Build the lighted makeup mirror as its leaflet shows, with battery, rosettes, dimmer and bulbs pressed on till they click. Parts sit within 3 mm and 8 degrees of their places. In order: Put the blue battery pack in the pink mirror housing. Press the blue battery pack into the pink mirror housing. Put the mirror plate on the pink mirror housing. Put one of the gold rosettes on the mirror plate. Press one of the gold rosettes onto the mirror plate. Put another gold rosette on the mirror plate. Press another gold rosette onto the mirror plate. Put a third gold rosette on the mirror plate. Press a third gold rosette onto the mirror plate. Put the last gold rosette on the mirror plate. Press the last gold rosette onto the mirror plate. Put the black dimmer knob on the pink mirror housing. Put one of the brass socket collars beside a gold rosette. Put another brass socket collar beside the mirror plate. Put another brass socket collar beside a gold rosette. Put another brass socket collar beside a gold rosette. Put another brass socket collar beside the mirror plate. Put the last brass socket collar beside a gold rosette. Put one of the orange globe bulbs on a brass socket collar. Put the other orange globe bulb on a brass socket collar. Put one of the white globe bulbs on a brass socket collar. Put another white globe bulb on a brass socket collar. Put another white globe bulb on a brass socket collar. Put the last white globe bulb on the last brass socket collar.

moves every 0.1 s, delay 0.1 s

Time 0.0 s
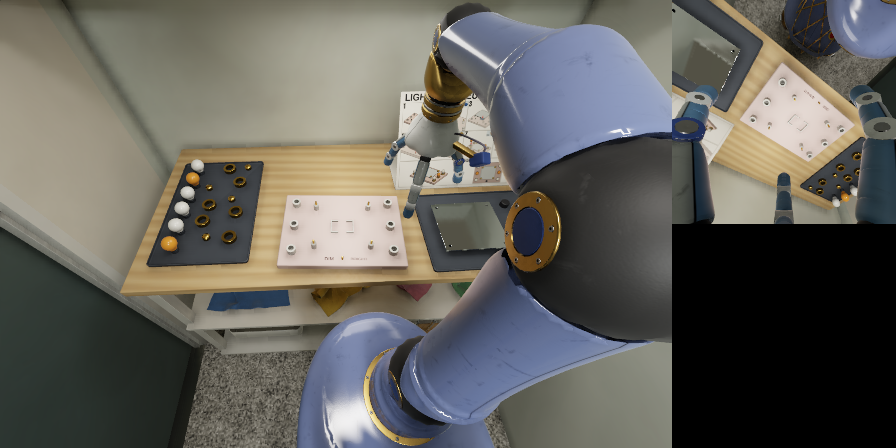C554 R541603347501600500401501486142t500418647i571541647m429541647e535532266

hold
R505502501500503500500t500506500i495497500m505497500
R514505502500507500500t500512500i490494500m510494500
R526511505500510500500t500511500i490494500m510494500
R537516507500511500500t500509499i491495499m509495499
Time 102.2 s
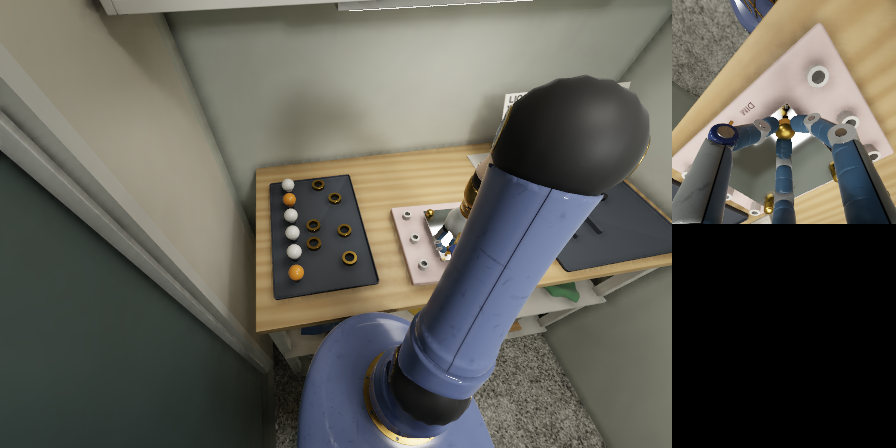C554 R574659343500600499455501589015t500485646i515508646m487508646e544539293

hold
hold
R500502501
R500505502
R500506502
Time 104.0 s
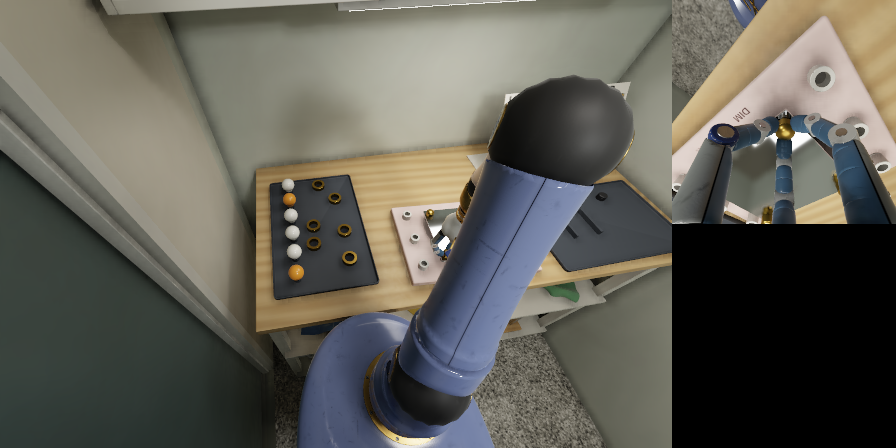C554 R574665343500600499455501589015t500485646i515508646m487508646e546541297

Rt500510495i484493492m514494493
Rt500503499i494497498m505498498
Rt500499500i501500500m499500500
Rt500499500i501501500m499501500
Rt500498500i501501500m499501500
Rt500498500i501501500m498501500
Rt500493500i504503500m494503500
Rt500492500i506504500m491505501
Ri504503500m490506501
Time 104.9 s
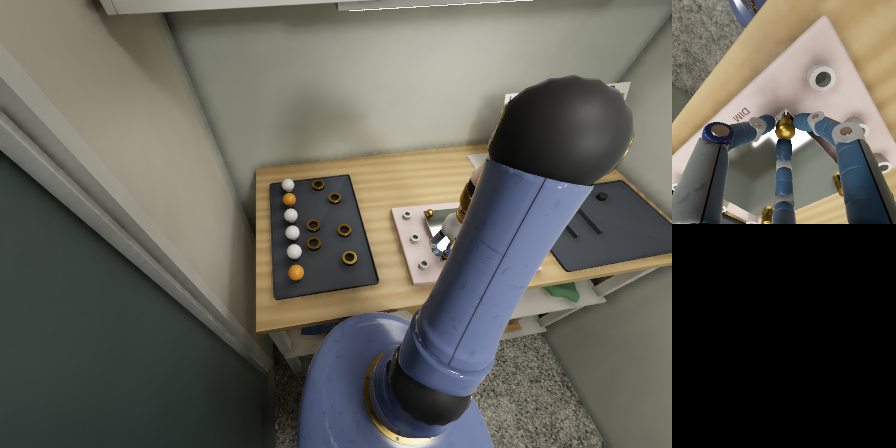C554 R574665343500600499455501589025t500479646i519511646m484509645e546541297

Rm491505502
R500499500m493504502
R500489500m494503502
R499480501
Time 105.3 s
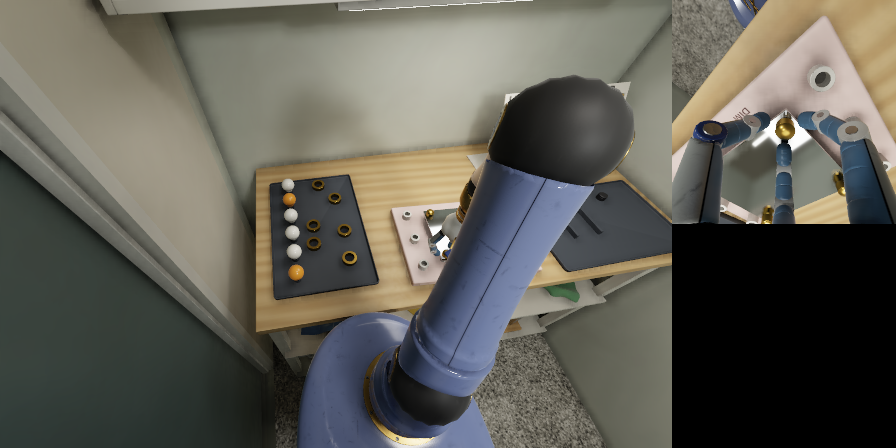C554 R574664343500600499455501589036t500475646i522513647m476514646e546541297

R495484508m501499500
R491494515m504498499
R493502514
R496505508
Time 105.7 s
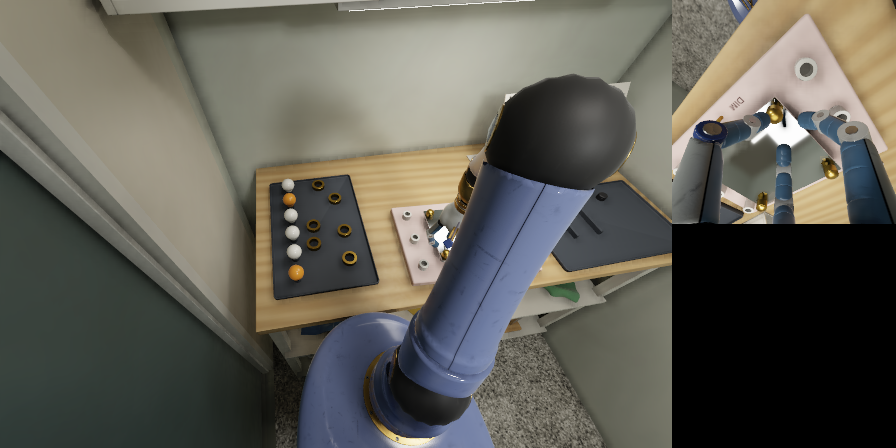C554 R572659347500600499455501589036t500475646i522513647m476514647e544540295

R498507502
R499507501
R500505500
Rt500500501
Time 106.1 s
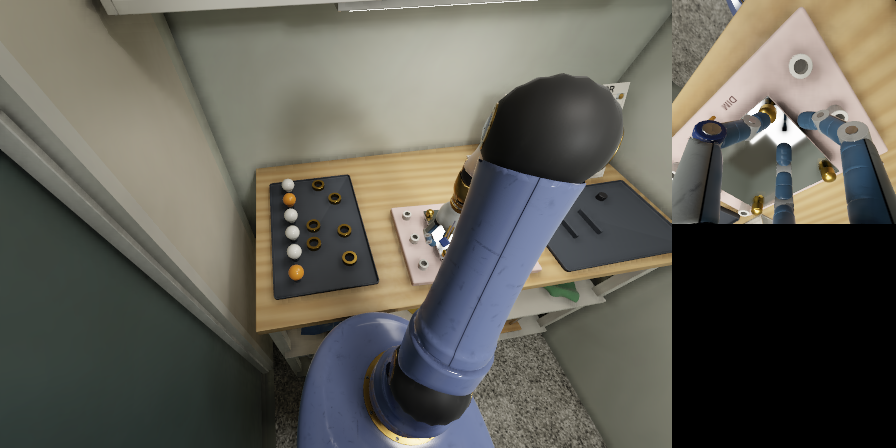C554 R571661349501600499455501589035t500475645i522513647m477513646e544541298

hold
Rt500499502
R500503501t500496502i502501500m499501500
R500498501t500495502
R500493501t500494502
R505487504502501501500t500498500
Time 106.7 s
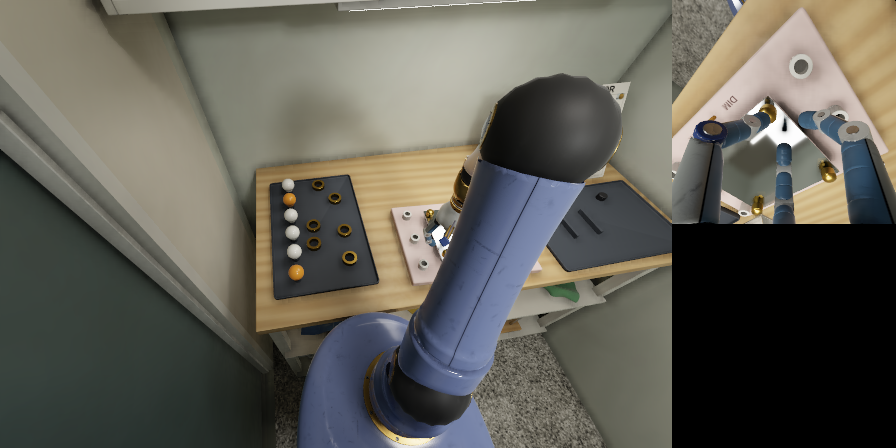C554 R571660348501600498455502589038t500473647i523513647m477514646e544541298

R512485510t500501499
R523489519501502500500
R531494527502502500500
R530498524502502501500
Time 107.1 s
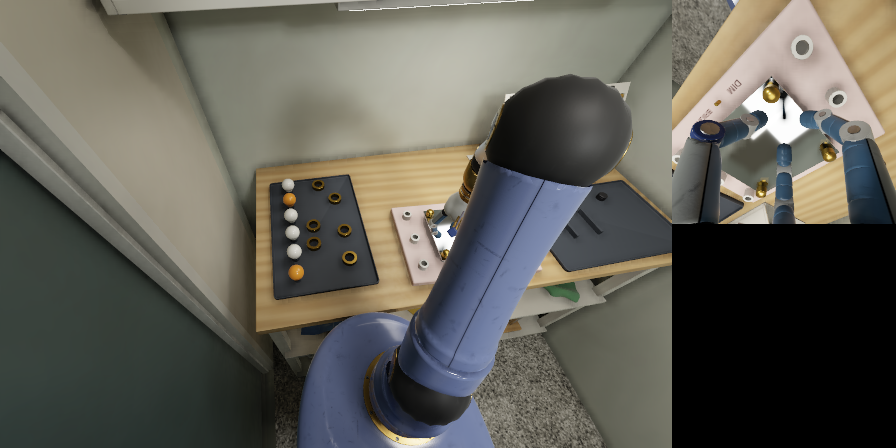C554 R576655353500600500457500590039t500472647i524514647m476514646e545541298

R522500517502502501500
R511501509
hold
R500499501
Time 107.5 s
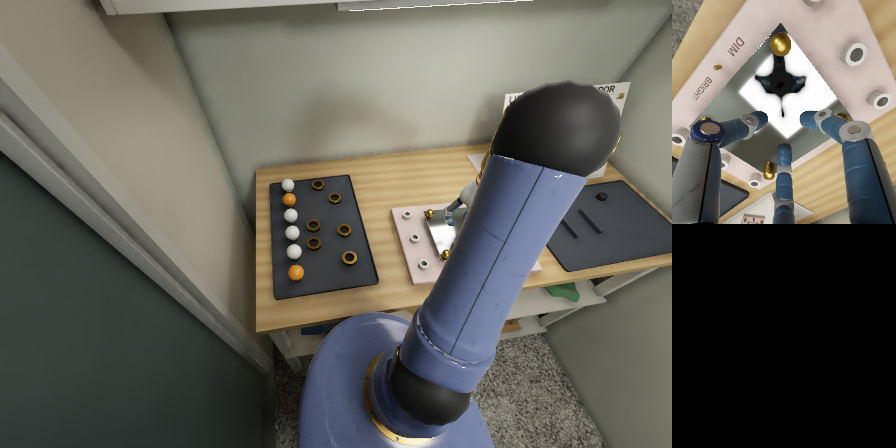C554 R586655360499600502459497591039t500472646i524514647m476514646e550545303

R500499500
hold
B500497500
R500500500 B500492500
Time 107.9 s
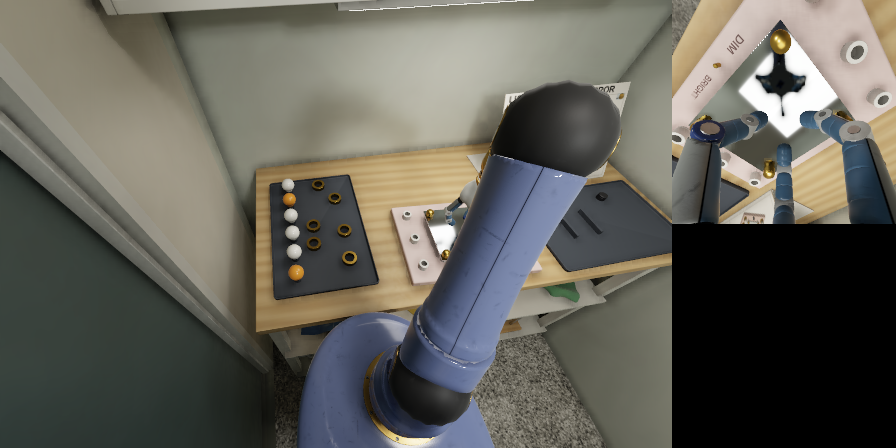C554 R586655361499600503459497591039t500472646i524514647m476514646e550545303

B500485500
B499478500
B499472500
B499467500
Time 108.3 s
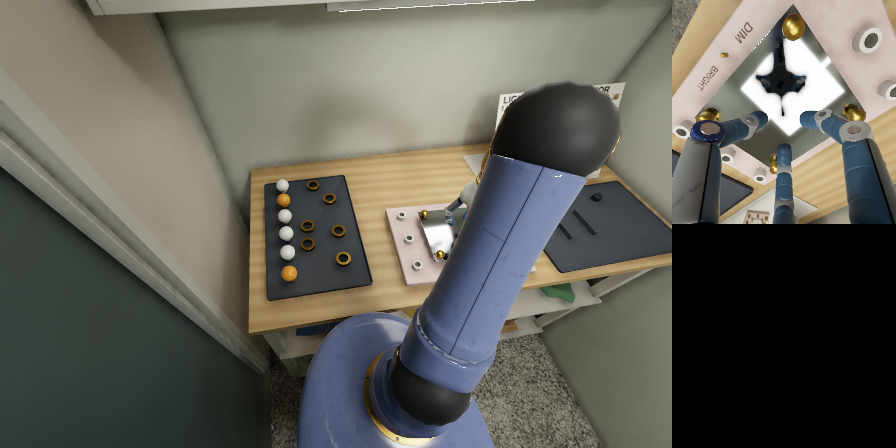C554 R586655361499600503459497591039t500472646i524514647m476514646e551545303

B499462501
B498457501
B498453500
B498449500
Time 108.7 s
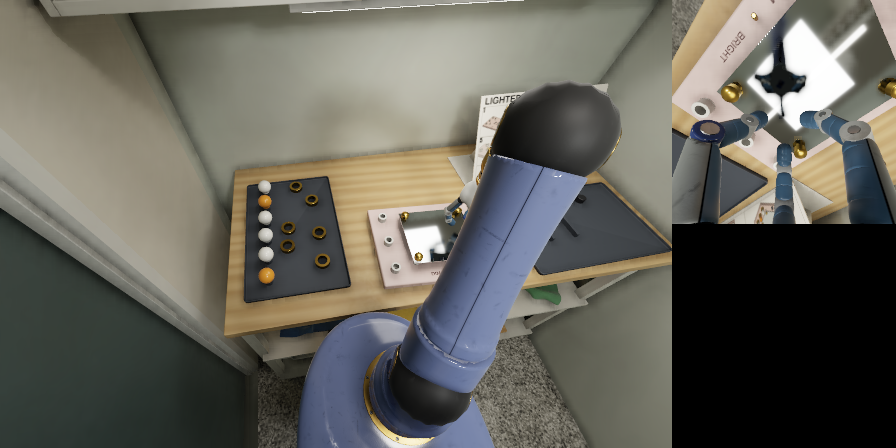C554 R586655361499600503459497591039t500472646i524514647m476514646e550545303

B498447500
B498445500
B498444501
B498444501
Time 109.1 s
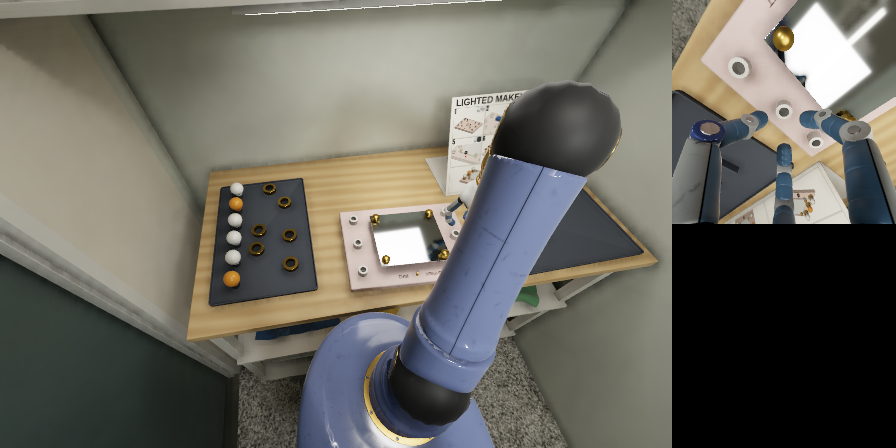C554 R586655361499600503459497591039t500472646i524514647m476514646e550545303

B498444500
B498444500
B498446500
B498449500
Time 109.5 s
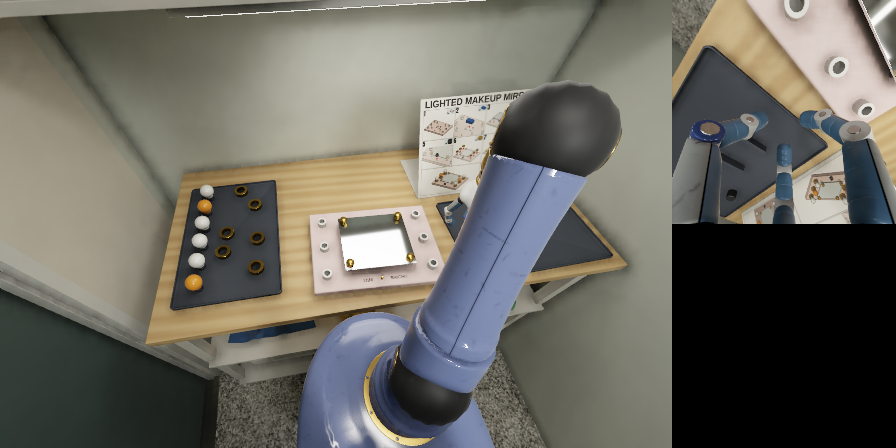C554 R586655361499600503459497591039t500472646i524514647m476514646e550545303

B498453501
B498457501
B499461500
B499466500
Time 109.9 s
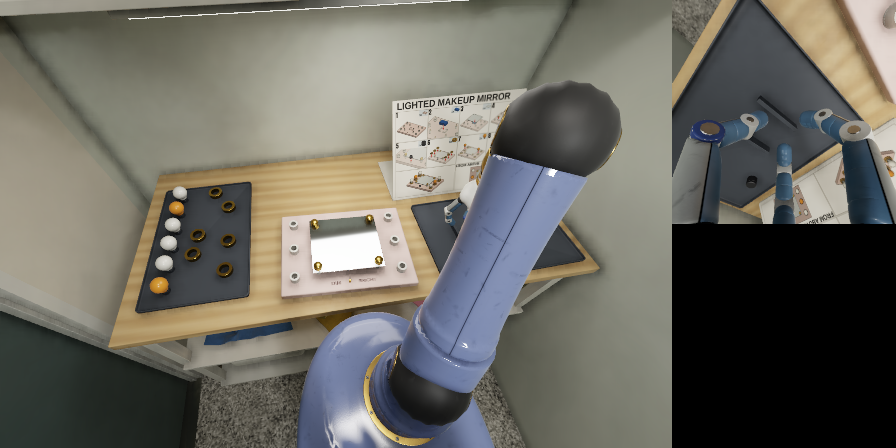C554 R586655361499600503459497591039t500472646i524514647m476514646e550545303

B499471500
B499478500
B499484500
B500491500
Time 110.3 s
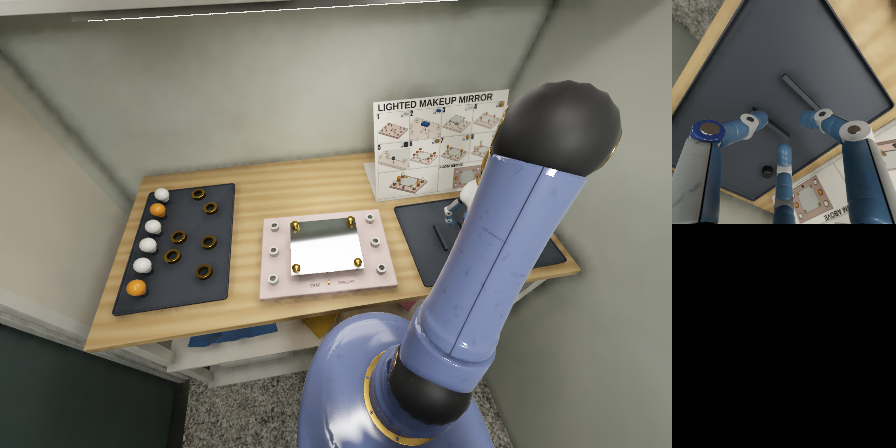C554 R586655361499600503459497591039t500472646i524514647m476514646e550545303

hold
hold
hold
hold
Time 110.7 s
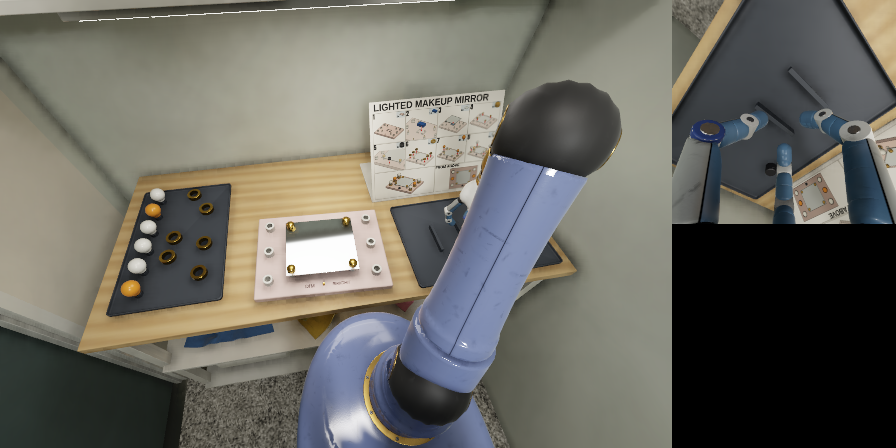C554 R586655361499600503459497591039t500472646i524514647m476514646e550545303

hold
hold
R506500505501501500500
R512501512
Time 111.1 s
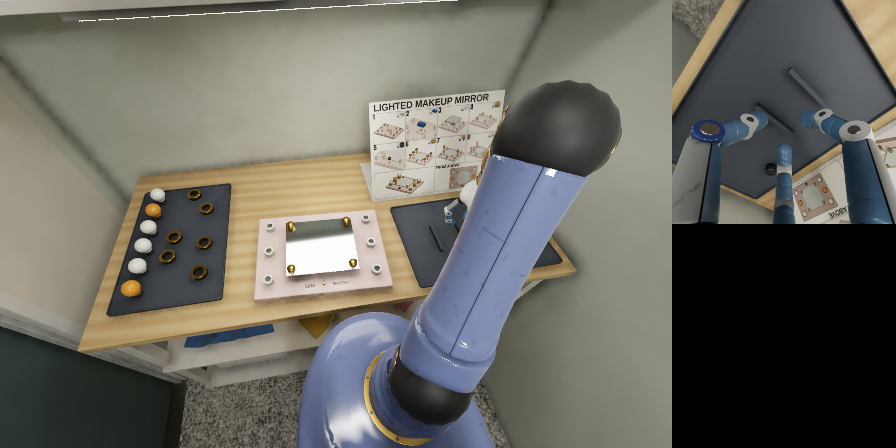C554 R586655361499600503459497591039t500472646i524514647m476514646e550545303

R521503520501502501500
R528504526502503501500
R534505531502503501500
R535505534503503501500
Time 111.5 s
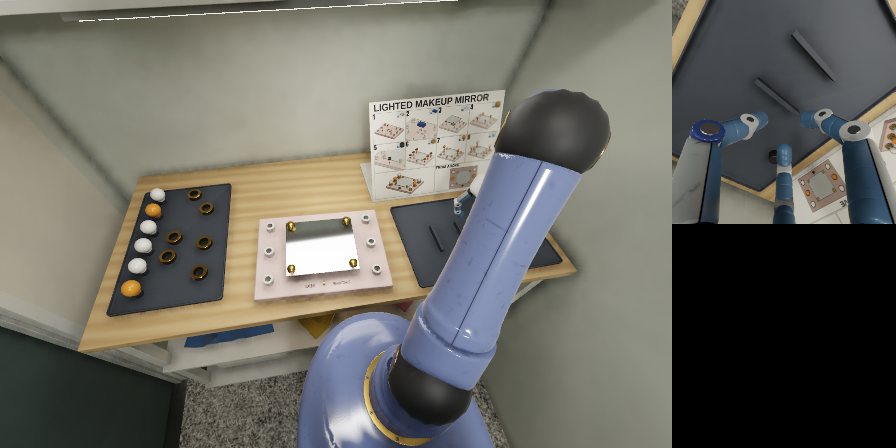C554 R596656370498600505462495592039t500472646i524514647m476514646e555550309

R536506534503503500500
R536506534503503500500
R534509532
R529514527502502500500
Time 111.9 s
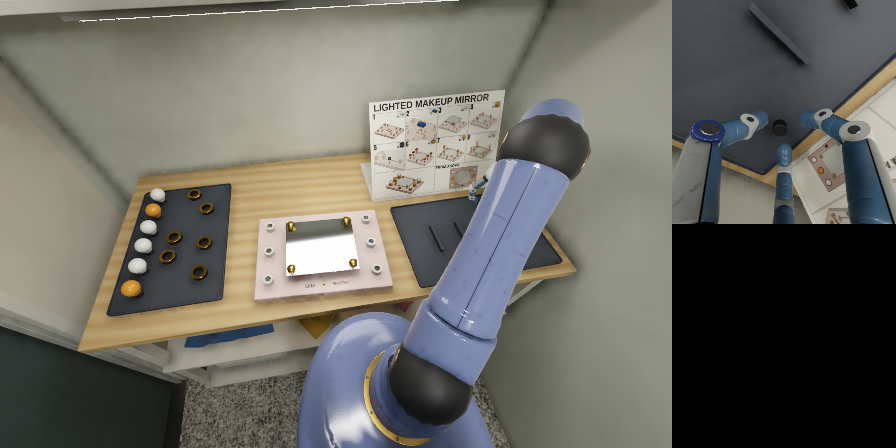C554 R611659384497600507466492594039t500472646i524514647m476514646e565563319

R518517517
R508516507502501500500
R502510501
R500504500
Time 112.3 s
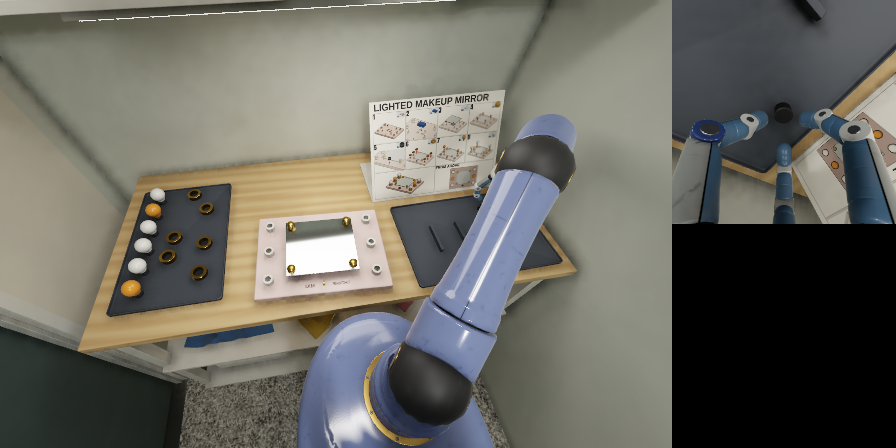C554 R617665390496600509468490594039t500472646i524514647m476514646e572575325

hold
hold
R500508500
R500516500
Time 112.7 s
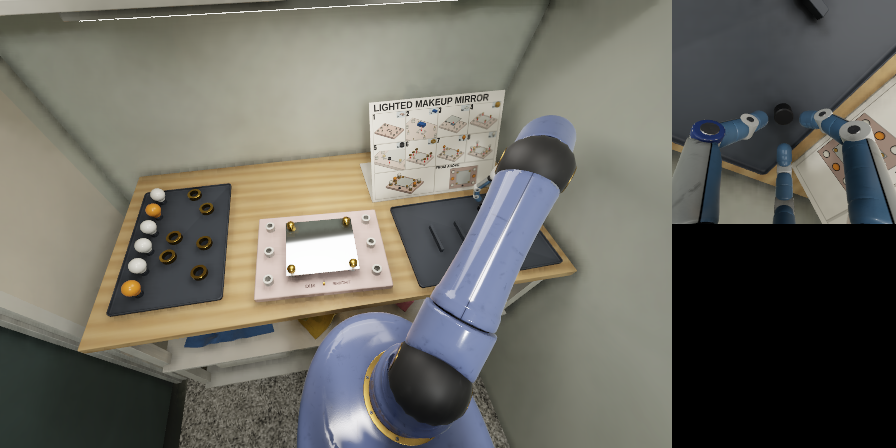C554 R617666390496599509468490594039t500472646i524514647m476514646e572575325

R500520500
R500518499
R500511500
R500503500
